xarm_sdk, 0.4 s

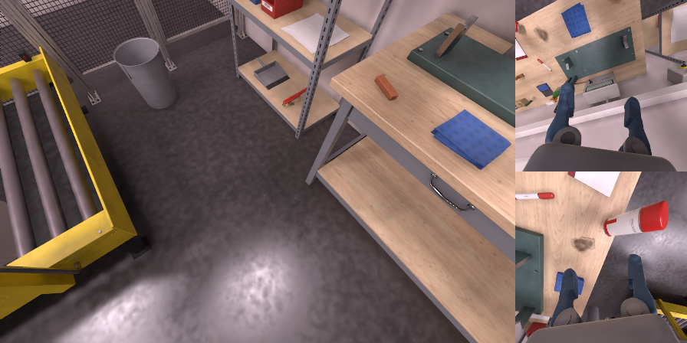R 391 -442 1186, 0 -1 -100, -37 -93 1, 72. L 352 108 1555, 0 0 -100, 0 100 0, 72. Base. Camera -386 -460 1436, 0 45 -90, 100 -1 -1
right.set_servo_cartesian([390.6, -441.7, 1186.0, 179.6, -0.2, -21.5])
right.set_gripper_position(849)
left.set_servo_cartesian([351.8, 108.1, 1555.2, 180.0, 0.0, -180.0])
left.set_gripper_position(850)
base.move(0.0, 0.0, 0.0)

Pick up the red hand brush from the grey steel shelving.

right.set_servo_cartesian([377.4, -441.0, 1214.2, 179.7, -0.1, -22.9])
right.set_gripper_position(814)
left.set_servo_cartesian([351.8, 108.2, 1555.3, 180.0, 0.0, -180.0])
